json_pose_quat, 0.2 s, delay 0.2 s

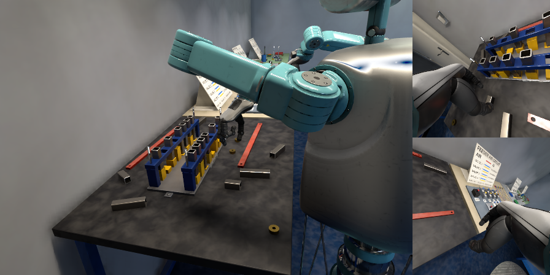R 519 -297 226, 0 -1 -100, 94 -33 0, 28, tips 15 17 124, 15 76 125, 6 43 74. L 391 167 145, 0 0 -100, -7 -100 -1, 28, tips 15 -17 124, 15 -76 125, 6 -44 74. Base. Camera -235 672 502, 77 -50 -39, -57 -82 -8
{"right": {"position": [0.519, -0.297, 0.226], "rotation": [0.004, 0.815, 0.579, -0.003], "gripper": 0.028, "thumb": [0.015, 0.017, 0.124], "index": [0.015, 0.076, 0.125], "middle": [0.006, 0.043, 0.074]}, "left": {"position": [0.391, 0.167, 0.145], "rotation": [0.002, -0.999, 0.033, -0.002], "gripper": 0.028, "thumb": [0.015, -0.017, 0.124], "index": [0.015, -0.076, 0.125], "middle": [0.006, -0.044, 0.074]}, "base": [0.000, 0.000, 0.000]}

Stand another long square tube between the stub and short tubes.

{"right": {"position": [0.517, -0.302, 0.222], "rotation": [0.001, 0.820, 0.572, 0.000], "thumb": [0.015, 0.016, 0.124], "middle": [0.007, 0.044, 0.074]}, "left": {"position": [0.360, 0.135, 0.122], "rotation": [0.002, -0.993, -0.119, -0.001]}}
